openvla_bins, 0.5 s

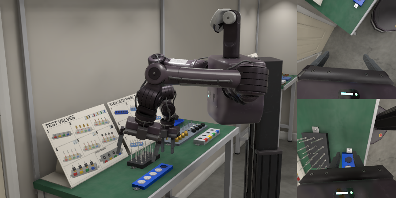R 92 247 1789, 1 97 22, 91 8 -41, 39. L -41 185 1244, -23 92 33, 97 23 3, 110. Base. Camera 1519, -2 -97 -22

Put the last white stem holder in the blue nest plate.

152 107 213 127 105 122 90 128 128 128 128 128 128 255 128 128 128
